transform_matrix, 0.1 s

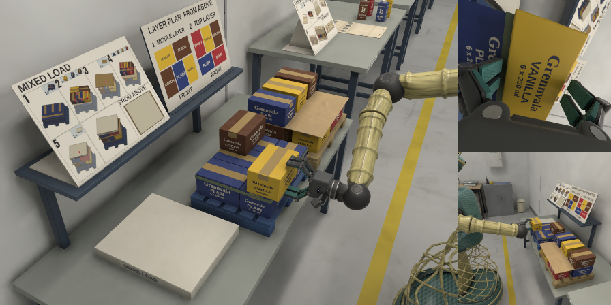R 656 372 199, 97 24 0, 0 -1 100, 112. Base. Camera 65 1311 1040, 55 -61 -56, -74 -67 0
matrix: -0.244 0.001 0.970 0.656 0.970 -0.010 0.244 0.372 0.010 1.000 0.002 0.199; gripper: 0.112
base: 0.000 0.000 0.000

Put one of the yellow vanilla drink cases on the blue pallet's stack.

matrix: -0.244 0.001 0.970 0.656 0.970 -0.010 0.244 0.372 0.010 1.000 0.001 0.198
